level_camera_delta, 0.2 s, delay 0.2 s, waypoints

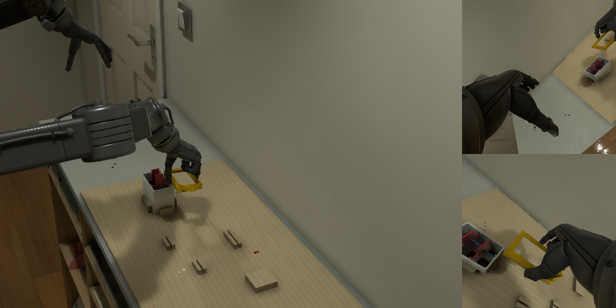R -105 768 1304, -9 100 2, 90 7 43, 36, tips 13 6 105, 12 72 105, 5 38 53, -8 35 47, -18 35 43. L -353 583 1540, 0 100 0, -95 0 -31, 81, tips 13 10 103, 18 -89 104, 3 -90 105, -11 -90 102, -24 -88 86. Base. Camera 1767, 0 48 88, 100 -1 0

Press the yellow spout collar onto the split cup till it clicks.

R440519576499499501485t501518498i501482498m500500501r500500500l500500500 L500500500500500500500 B500500500
